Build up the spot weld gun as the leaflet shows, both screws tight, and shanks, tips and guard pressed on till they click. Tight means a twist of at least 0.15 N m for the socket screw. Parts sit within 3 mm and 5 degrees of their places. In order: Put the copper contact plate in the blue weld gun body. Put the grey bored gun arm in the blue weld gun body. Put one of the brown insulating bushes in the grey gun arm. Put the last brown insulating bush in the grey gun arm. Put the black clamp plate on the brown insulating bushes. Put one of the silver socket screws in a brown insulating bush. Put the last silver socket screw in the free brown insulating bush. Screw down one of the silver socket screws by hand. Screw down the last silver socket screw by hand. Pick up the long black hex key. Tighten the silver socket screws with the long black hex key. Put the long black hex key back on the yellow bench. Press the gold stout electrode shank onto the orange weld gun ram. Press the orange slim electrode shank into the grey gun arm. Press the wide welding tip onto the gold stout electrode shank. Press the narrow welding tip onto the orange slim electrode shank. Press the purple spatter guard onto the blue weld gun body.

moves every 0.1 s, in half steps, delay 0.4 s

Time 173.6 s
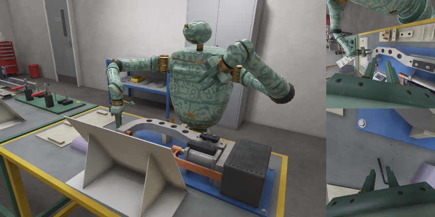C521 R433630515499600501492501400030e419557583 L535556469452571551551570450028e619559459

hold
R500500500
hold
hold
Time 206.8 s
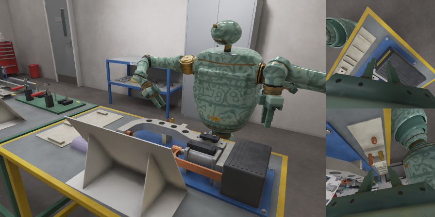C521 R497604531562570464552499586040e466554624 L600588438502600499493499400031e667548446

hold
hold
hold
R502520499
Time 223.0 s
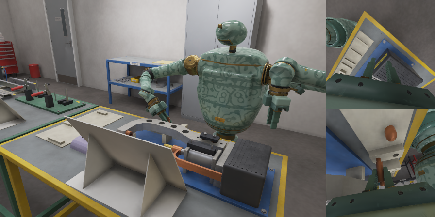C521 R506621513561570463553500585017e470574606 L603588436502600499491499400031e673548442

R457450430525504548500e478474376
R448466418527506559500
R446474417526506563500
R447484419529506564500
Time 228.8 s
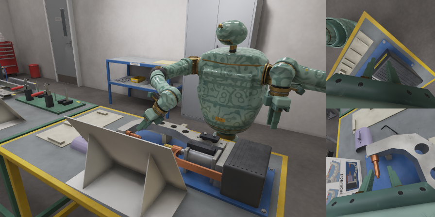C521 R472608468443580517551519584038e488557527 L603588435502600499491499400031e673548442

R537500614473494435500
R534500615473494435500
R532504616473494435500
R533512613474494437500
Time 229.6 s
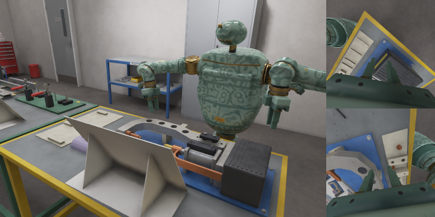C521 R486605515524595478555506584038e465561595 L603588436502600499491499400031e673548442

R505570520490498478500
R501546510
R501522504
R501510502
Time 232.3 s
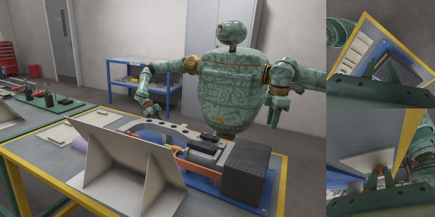C521 R497633529561570463552499585019e472565616 L603588436502600499491499400031e673548442

hold
R500486500
R500470500
R498448501
R499430503
R498410501500502500500
R501398496503504497500
R504400480512512492500
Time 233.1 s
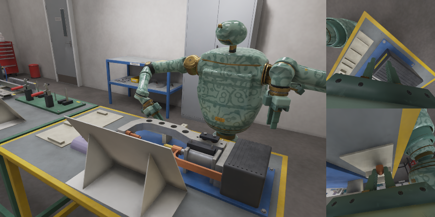C521 R497630529561570463553499585019e472564616 L603588436502600499491499400031e672548442

R502408463522524484500
R499430449533534478500e480510456
R499450443538540474500
R501464441540544475500
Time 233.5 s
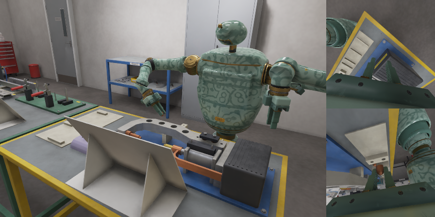C521 R497613529560570463554498584019e473558620 L603588436502600499491499400031e672548442

R501472441540546475500
R498474439538546476500
R498478439538544474500
R499480441538544474500
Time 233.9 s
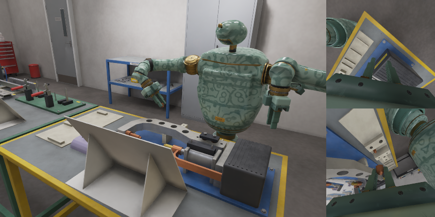C521 R496597519562570464569473567019e469559612 L603588436502600499491499400031e673547442

R501482441538546474500
R500484439538546476500
R498486439538546476500
R496490440538546476500
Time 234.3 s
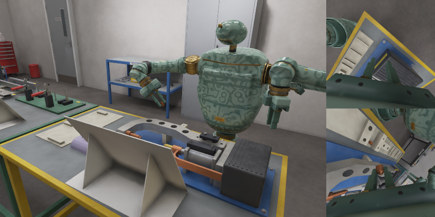C521 R495593507563569464578445531019e466561599 L603588436502600499491499400031e672547442

R496494440536546475500
R497498437536546475500e499486449
R497502437536546477500
R497504437536548477500
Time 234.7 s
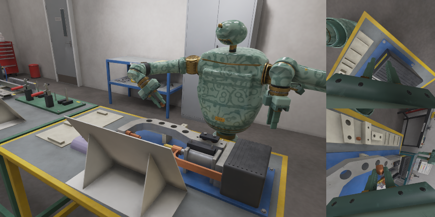C521 R494590494563568463569429487019e464561587 L603588436502600499491499400031e673547442

R497508437536548475500
R495514438536548475500
R495516438536546477500
R496520440536546477500
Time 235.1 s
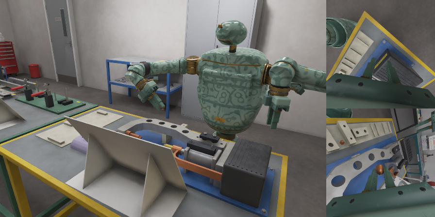C521 R493590481563567460544427448019e464558576 L603588436502600499491499400031e672548442

R495522443537548479500
R497526442537550479500e520506449
R498532439535548479500e523518445
R501552441533546480500e527530444
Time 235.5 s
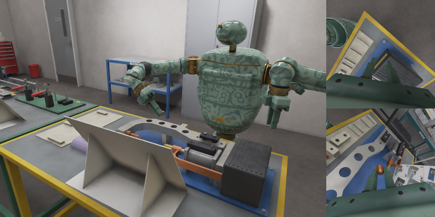C521 R493593469561567457509440420019e466557564 L603588436502600499491499400031e672548442

R501574447531542481500e530532445
R501582461521530486500
R504580480511516494500
R504562492e517544488
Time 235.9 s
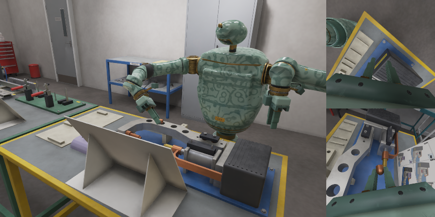C521 R492598457557569455472465410019e471558553 L603588436502600499491499400031e673547442

R504542499500502500500
R504522501
R503510501
hold
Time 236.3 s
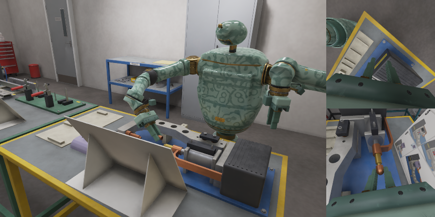C521 R493614448555571455450484415019e476565543 L603588436502600499491499400031e672548442

hold
R500500500
hold
hold
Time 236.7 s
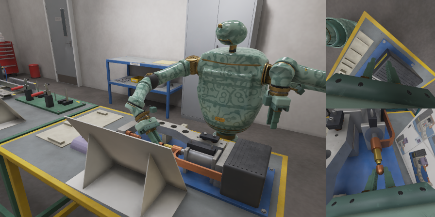C521 R494620448554571455449484415019e478570543 L603588436502600499491499400031e673548442

hold
R504496501
R506496498
R508496497
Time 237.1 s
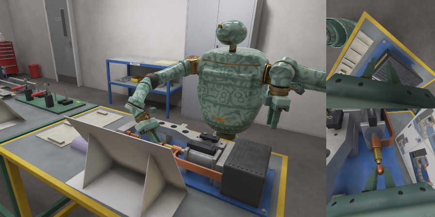C521 R494621448554571455449484415019e478570542 L603588436502600499491499400031e673548442

R507498495
R509498495
R509498497
R511498496
R511498496
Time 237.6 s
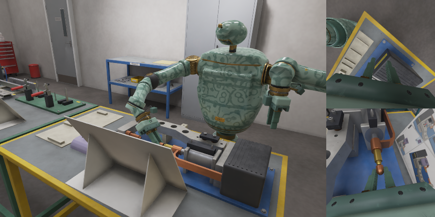C521 R495620447554571455449484415019e478570542 L603588436502600499491499400031e673548442

R509498495
R511498494
R514498493
R516498492
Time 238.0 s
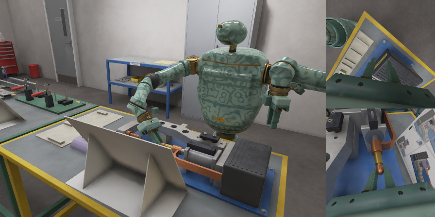C521 R496620446554571455449484415019e479570541 L603588436502600499491499400031e673548442

R516496492
hold
R516498492
hold
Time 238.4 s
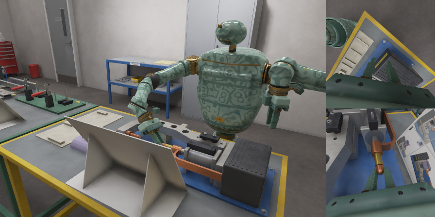C521 R497620446554571455449484415019e479570541 L602588436502600499491499400031e672548442

hold
R509498495
R502496499
R500498500
R498498501
R498498501
hold
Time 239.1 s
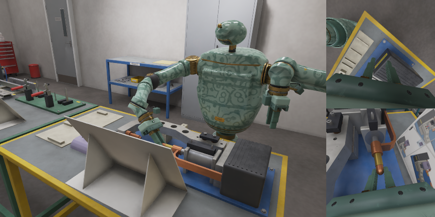C521 R497620446554571455449485415019e479570541 L602588436502600499491499400031e672548442

hold
R497498503
R495498504
R493498505
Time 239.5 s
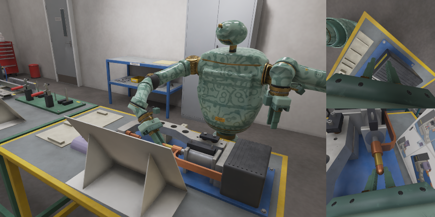C521 R497620446554571455449485415019e479570541 L603588436502600499491499400031e673548442

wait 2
R497498503500500500516
R499498503
R501498502
R501498502
R496492506
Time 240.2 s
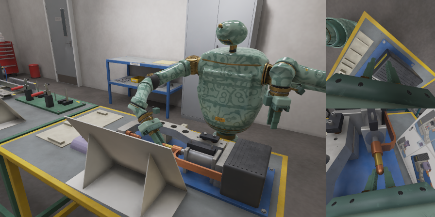C521 R497620446554571455449485415019e479570541 L603588436502600499491499400031e673548442

R489482512
R483462523495494504500
R480444533488484508500
R487430536479470518500
